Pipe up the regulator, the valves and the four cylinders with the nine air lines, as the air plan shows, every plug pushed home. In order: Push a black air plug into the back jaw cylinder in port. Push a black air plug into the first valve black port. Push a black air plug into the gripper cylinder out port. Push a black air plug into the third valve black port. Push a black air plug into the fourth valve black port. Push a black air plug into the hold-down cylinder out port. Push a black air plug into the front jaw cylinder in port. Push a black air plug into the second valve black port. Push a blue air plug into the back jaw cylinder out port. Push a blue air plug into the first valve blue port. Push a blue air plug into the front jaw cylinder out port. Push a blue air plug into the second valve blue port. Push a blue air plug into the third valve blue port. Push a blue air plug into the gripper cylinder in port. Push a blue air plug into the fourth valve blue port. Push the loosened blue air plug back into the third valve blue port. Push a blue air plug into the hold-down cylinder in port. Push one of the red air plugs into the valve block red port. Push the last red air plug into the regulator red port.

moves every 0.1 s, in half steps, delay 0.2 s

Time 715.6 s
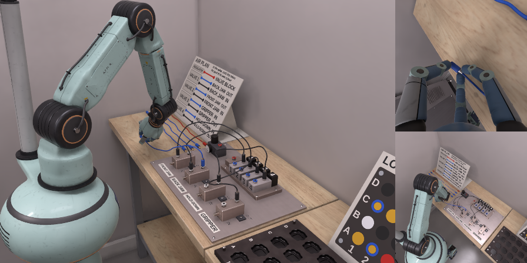C526 R444678608462576553544565438014t500473648i508503647m490503647e451548552

Rt500511498i491499495m510501496
Rt500512496i493502495m513503496
hold
hold
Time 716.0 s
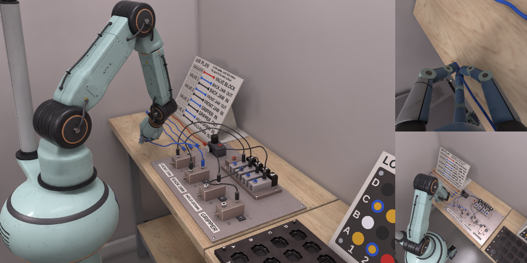C526 R444678608462576553544565438006t500485647i506504646m491504646e451548552

hold
hold
hold
Rt500494501i496496499m503495498
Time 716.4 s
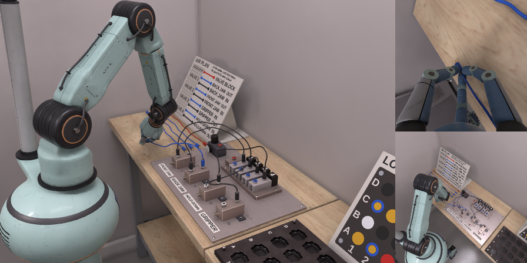C526 R444678608462576553544565438005t500489646i508506646m493507647e451548552

Rt500490502i494493498m504491497
Rt500488503i493491498m506488496
Rt500491502i492492496m509490494
Rt500499501i492495496m509494495
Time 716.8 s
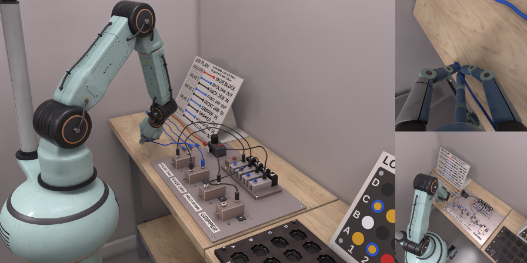C526 R444678608462576553544565438006t500478648i505500646m495499645e451548552

Rt500508498i497501498m504502498
Rt500517496i499504500m501506501
Rt500520493i500504500m500506501
Rt500520492m499504501
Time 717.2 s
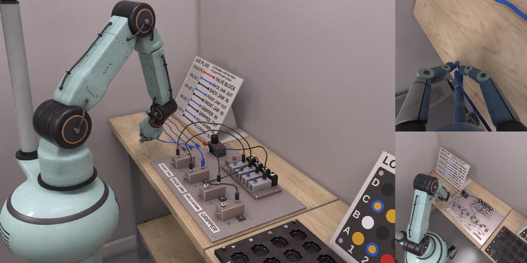C526 R444678608462576553544565438001t500485647i505502646m495500645e451548552

Rt500515492i500499498
Rt500510494i499496497m499500500
Rt500502496i499491496
Rt500495499i498486495m500497499
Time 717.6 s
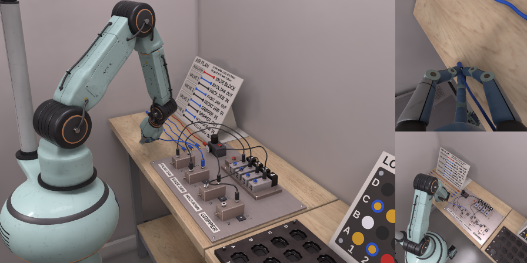C526 R444678608462576553544565438001t500493644i506508646m494504646e451548552

R500498500t500488501i496484495m501496499
R500488500t500486502i495484494m501498499
R502476498
R504462496500502500500t500506502i498508502m500502501
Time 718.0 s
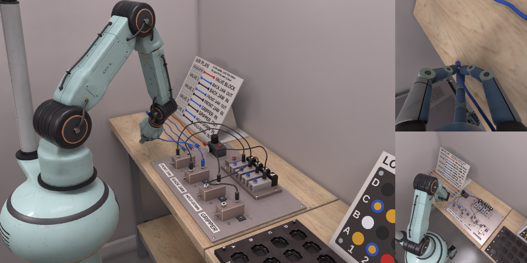C526 R444677608462576553544565438006t500480645i507497644m494501645e451547552

R503454492t500509502i501515504
R505452489498504500500i504517506
R508454485498506500500i500507501
R512456481498506498500i499499499
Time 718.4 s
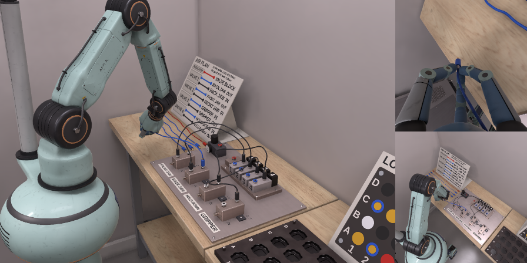C526 R445668606463576553543565437006t500484648i507506647m493504646e447540546

R516458478496506498500i498495498
R519458476496506498500i498495498m501500499
R519460476498506498500
R517460476496506498500
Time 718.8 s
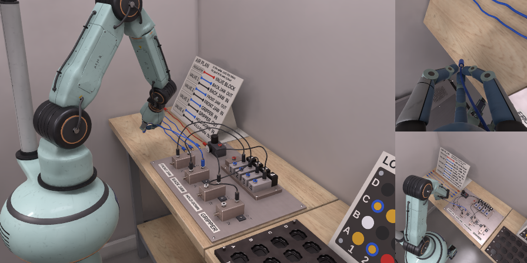C526 R449658601467578553541563434004t500485648i507505646m494503646e443533538

R517460476494508497500
R517462476494508497500
R517462474494508497500
R519462474492510497500
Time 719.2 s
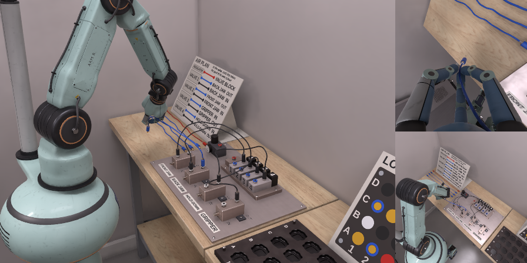C526 R452650596471580552538560429004t500485648i507504646m493503646e438527530

R519464476492510497500
R521464473492510497500
R521466473492510499500
R523468473494508499500
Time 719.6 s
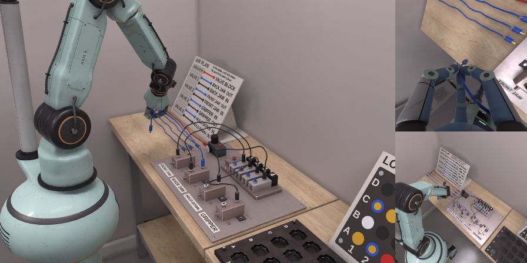C526 R457642590477584550534554423004t500485648i507504646m493503646e431522522

R525468471494508497500
R527468471492510497500
R527468471492510497500
R527470471492510497500
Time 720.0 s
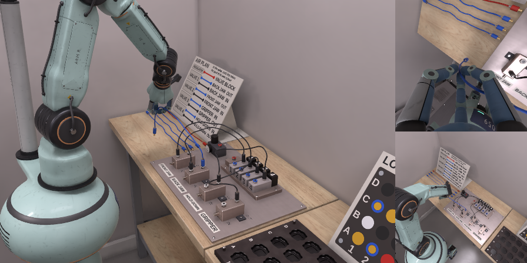C526 R463634583483587546529549418004t500485648i507504646m493503646e427519516

R527472471492510497500
R529474471492512497500
R529476471492512497500
R529476471490512497500
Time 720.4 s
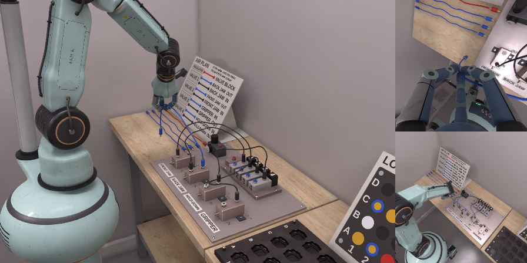C526 R469629578488589543524545414004t500485648i507504646m493503646e422517512

R529476473490512499500
R533478472492512499500
R535480470492512499500
R535478470492512499500
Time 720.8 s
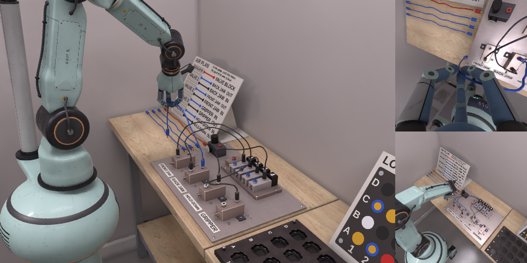C526 R476624571493592538516539409004t500485648i507504646m493503646e420516509

R537480470492512499500
R537482470492514499500
R537482472492514499500
R537484474492512499500
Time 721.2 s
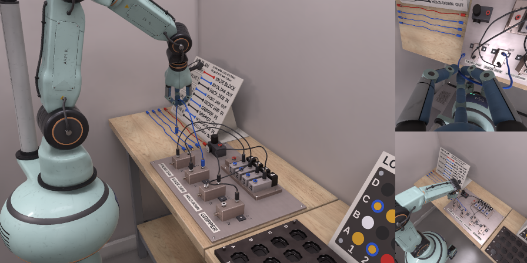C526 R483619564496594533507533406004t500485648i507504646m493503646e420516508

R539488473492512499500
R539492473492512499500
R539492475492514499500
R539494475490514499500
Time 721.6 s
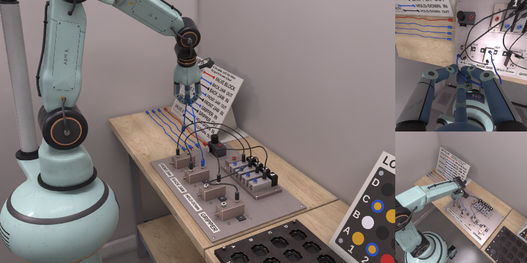C526 R492616558500596528498528404004t500485648i507504646m493503646e422517508

R541498473490514501500
R541502475490512501500
R544502477490512501500
R544502477490512501500
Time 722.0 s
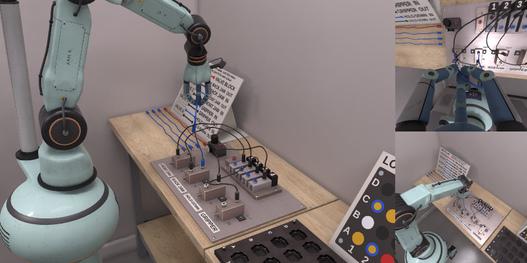C526 R502616552502598520487520403004t500485648i507504646m493503646e427518509

R542506477490512501500
R544508477490512501500
R546506477488512501500
R544510479488514501500
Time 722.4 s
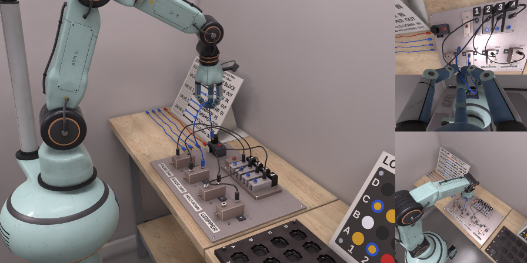C526 R512617547502599513478513403004t500485648i507504646m493503646e434520511

R542514479488514501500
R542518479488514501500
R540522481486514504500
R537530486486510504500
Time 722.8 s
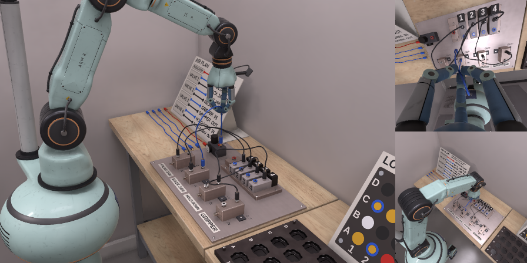C526 R521620542501600504468504405004t500485648i507504646m493503646e443524514

R533538490486506504500
R527542493486504504500
R522544496488502503500
R516546498490502503500
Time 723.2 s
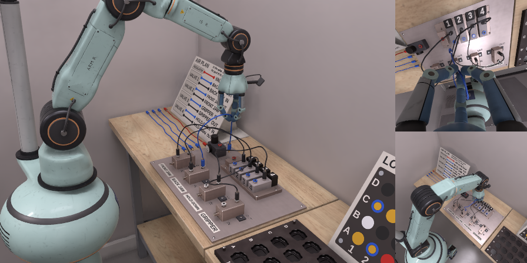C526 R527627540498600495464494407004t500485648i507504646m493503646e453531517

R512546499490502503500
R510536499492502503500
R506526499494502501500
hold
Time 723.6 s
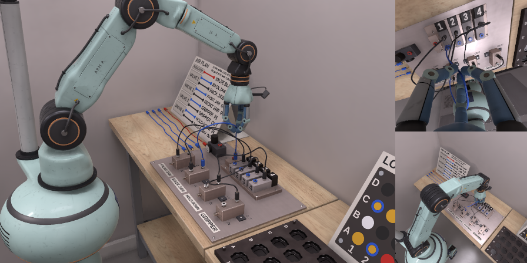C526 R530637539495599488462487408004t500485648i507504646m493504646e460536520

R500504500
hold
R500500500
hold
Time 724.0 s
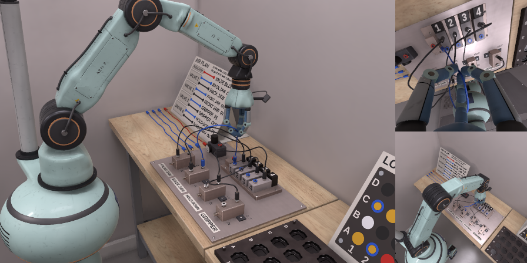C526 R530638539495599487462486409004t500485648i507504646m493504646e461537521

hold
hold
hold
R500490502
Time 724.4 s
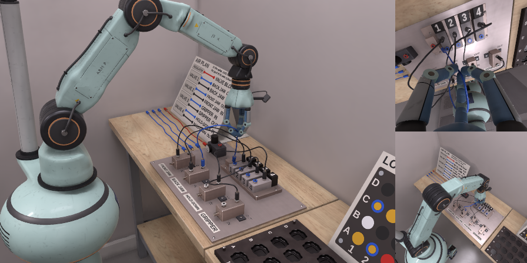C526 R530638539495599487462486409004t500485648i507504646m493504646e461537521

R499480506502500500500
R497468510504500500500
R497460512504500500500
R497456512506500497500
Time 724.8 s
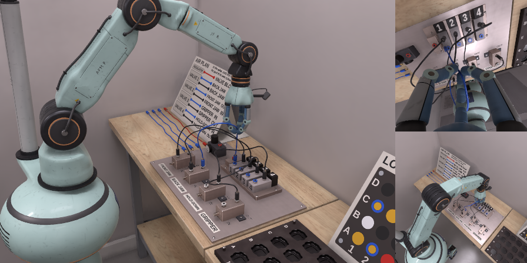C526 R530634540495599488462487408004t500485648i507504646m493504646e459536520

R497454510508500497500
R497454508510500497500
R497454506511500495500
R497456506513500494500
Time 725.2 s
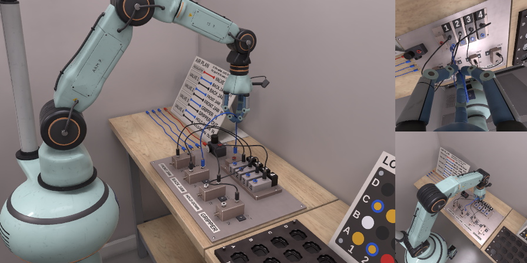C526 R530625543497600494462493408004t500485648i507504646m493504646e455532519

R499456508513500494500
R499458508515500494500
R495460511515500494500
R493458513515500494500
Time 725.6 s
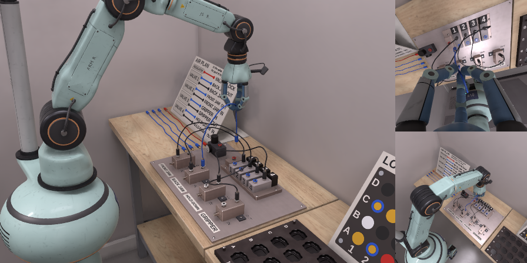C526 R529614545502600506462506408004t500485648i507504646m493503646e449528516

R494460515515502494500
R492464519519502492500
R491466523521502492500
R491470527521502492500
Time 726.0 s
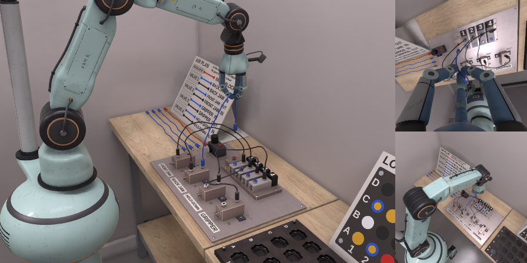C526 R528607549507598516462518409004t500485648i507504646m493504646e443524513

R491472529521502492500
R490472533521502492500
R490474535521502492500
R492472535523502489500
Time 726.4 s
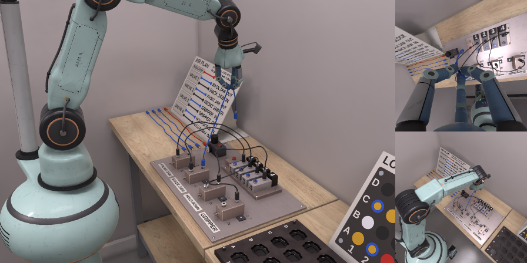C526 R526601555514594531462534414006t500485648i506504646m490506648e437521511

R492468535523504489500
R492470533523504489500
R492480533523502489500
R492482535523502489500
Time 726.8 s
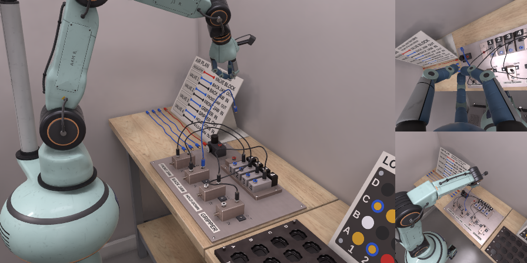C526 R524594563522586546463550422004t500485648i506503646m492504646e430519509

R492482535521504490500
R493486527517502492500
R496490517511502495500
R499496508508502497500
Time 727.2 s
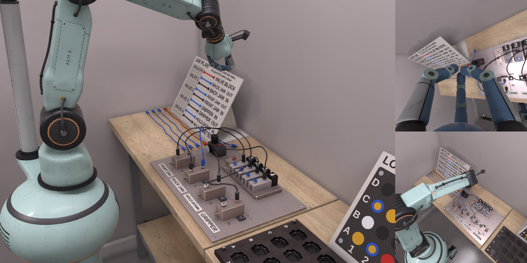C526 R522590571529576558466565432004t500485648i506503646m492504646e426517508

hold
R500500500
hold
hold
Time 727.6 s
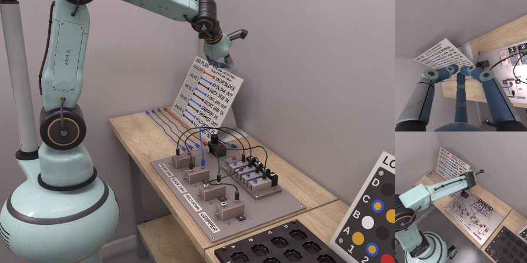C526 R522590572530574560466567434004t500485648i506503646m492504646e425517508

hold
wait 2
Rt500490499i508505501m493504501
Rt500491498m493504500
Rt500490498i508505501
